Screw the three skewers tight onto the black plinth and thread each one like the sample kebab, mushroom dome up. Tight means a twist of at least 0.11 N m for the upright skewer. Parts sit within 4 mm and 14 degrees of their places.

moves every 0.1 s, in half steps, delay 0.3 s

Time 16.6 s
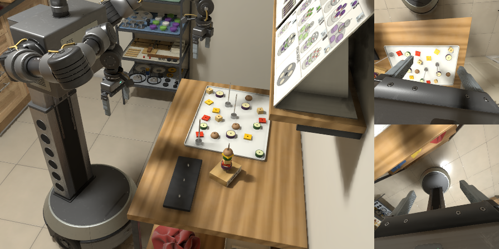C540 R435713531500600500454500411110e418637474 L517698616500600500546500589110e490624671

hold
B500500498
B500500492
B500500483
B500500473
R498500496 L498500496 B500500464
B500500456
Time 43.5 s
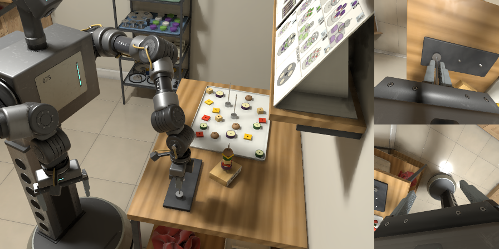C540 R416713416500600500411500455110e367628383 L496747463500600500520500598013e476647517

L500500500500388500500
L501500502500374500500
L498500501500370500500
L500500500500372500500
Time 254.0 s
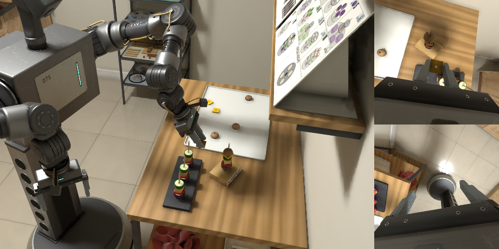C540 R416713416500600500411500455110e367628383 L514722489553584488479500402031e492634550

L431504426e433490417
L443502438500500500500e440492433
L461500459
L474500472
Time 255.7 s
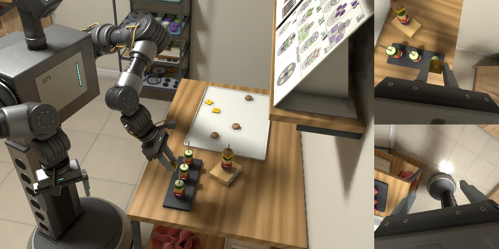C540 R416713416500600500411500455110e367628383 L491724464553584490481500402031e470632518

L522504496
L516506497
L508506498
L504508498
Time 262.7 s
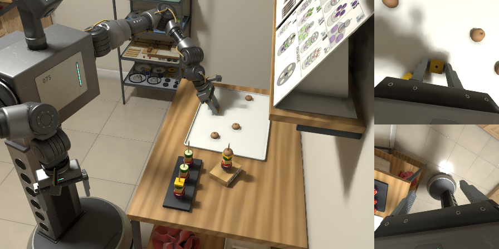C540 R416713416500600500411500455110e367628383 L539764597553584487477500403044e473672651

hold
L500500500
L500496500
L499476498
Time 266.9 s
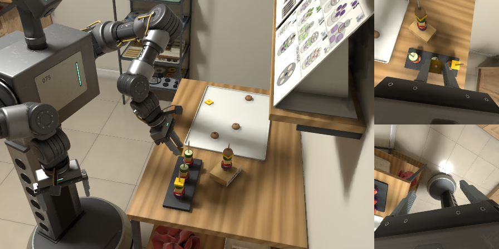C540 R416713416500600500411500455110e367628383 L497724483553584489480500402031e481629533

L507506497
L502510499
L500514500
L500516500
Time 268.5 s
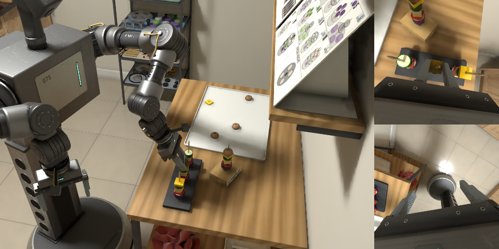C540 R416713416500600500411500455110e367628383 L502742482553584489480500402031e485643529

L501500502500500500513
hold
L500500500
L490490502
L476470505
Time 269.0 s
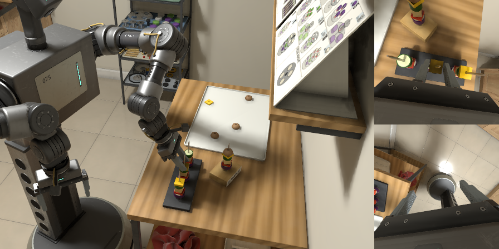C540 R416713416500600500411500455110e367628383 L502742482554584489480500402042e485643529

L456452514500498500500
L435446526500496500500e471446494
L440458550500492500500e473446499
L470478578500486500500e482448513
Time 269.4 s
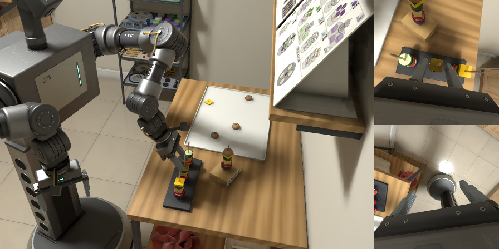C540 R416713416500600500411500455110e367628383 L500740483554584489480500402044e484641529

L506498603500478500500e501464530
L532512615501476502500e522484547
L540518620501474502500
L543518621501474502500
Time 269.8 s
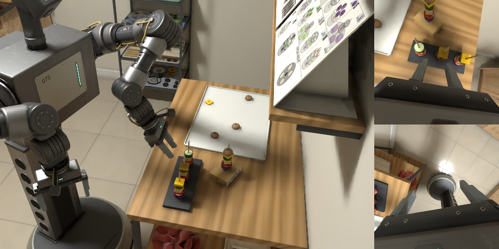C540 R416713415500600500411500455110e367628383 L490732492554584491485500401044e479631529

L540518618500474500500
L540516618502474499500
L539516621502474499500e535512581
L540516620502474499500e533512586
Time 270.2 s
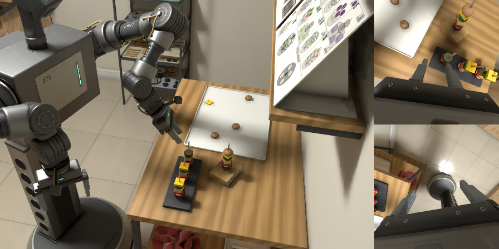C540 R416713416500600500411500455110e367628383 L497735514554584501502500400044e486629541

L540518620500474500500e531512596
L540518620500474500500
L538518619500474500500
L538516619500474500500e518532624
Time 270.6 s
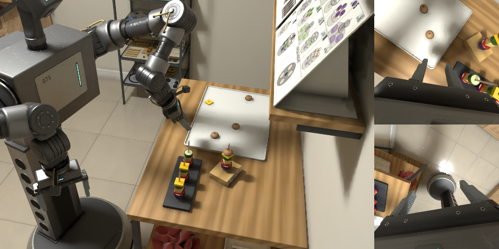C540 R416713416500600500411500455110e367628383 L505738538554584510519500402044e493632557

L538516619500474500500e510538636
L540516620502474499500
L541518622502474499500
L540516618500476500500
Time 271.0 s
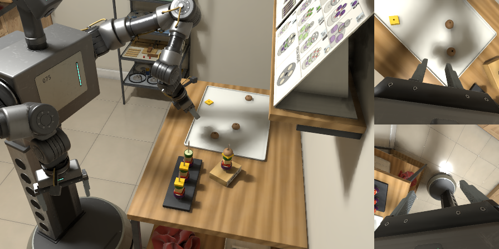C540 R416713416500600500411500455110e367628383 L513741561551584519536500407044e498636579

L537516617500476500500
L537514617500474500500e465548624
L538518615502474499500e463560614
L536526611500476500500e459566603
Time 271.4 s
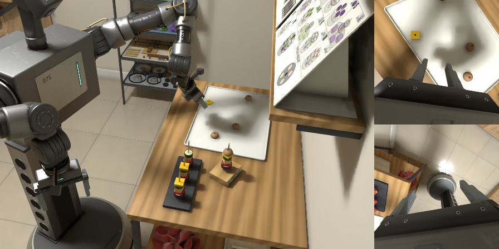C540 R416713416500600500411500455110e367628383 L521745585546584528552500414044e497643605

L528532588501482497500e468556572
L518536553501488497500e483544539
L507530519e495528513
L502516504e501516502
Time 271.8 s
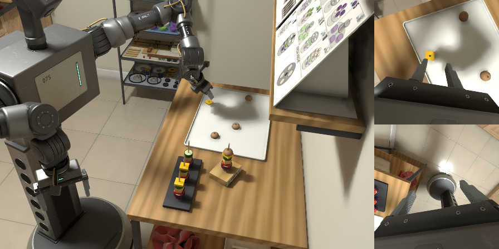C540 R416713416500600500411500455110e367628383 L528749607540584536566501424044e490653628

hold
hold
L500500500
L500504500
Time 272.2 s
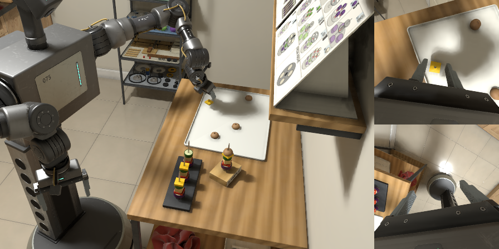C540 R416713416500600500411500455110e367628383 L530755615539584538569500428044e488660634

L499522498
L499540498500498500500e504532498
L499546498e504540498
L500536500
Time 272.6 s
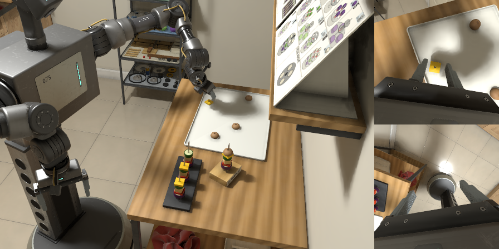C540 R416713416500600500411500455110e367628383 L530755615539584538569500428044e488660633

L500520500
L500506500
hold
L499498498498500501460
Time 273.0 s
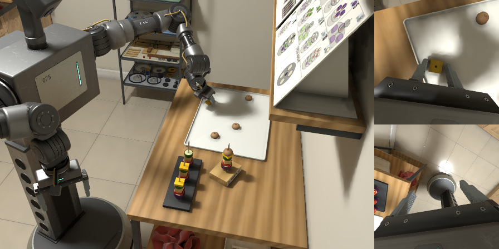C540 R416713416500600500411500455110e367627383 L530763614539584539570500429044e489666632

L500500500498500501460
L500500500500500500460
L500500500500500500460
L500498500500500500490
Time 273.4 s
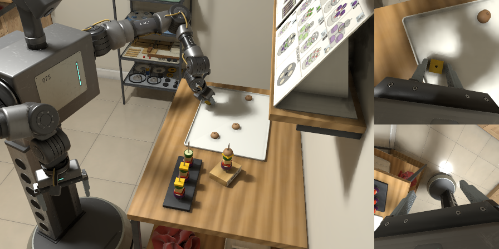C540 R416713416500600500411500455110e367627383 L530763614539584538570500429044e489667632

L500500500500500500490
L500496500500500500490
L498476496
L497452488500502500500
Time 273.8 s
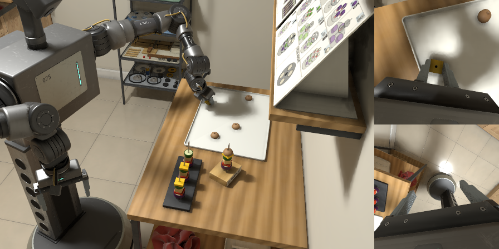C540 R416713416500600500411500455110e367627383 L530763614539584538570500429031e489667633

L489440461500510500500
L480440432502518499500
L475450404502524499500e533460438
L473460389501528502500e540448415
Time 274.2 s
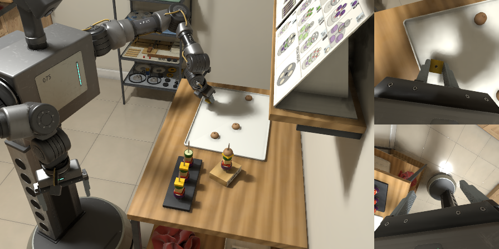C540 R416713416500600500411500455110e367627383 L530759613539584538570500428031e488665633

L470468384501528502500e541440399
L468468383501530502500e536440388
L466470384500530500500e529440378
L466468384500528500500e520440378
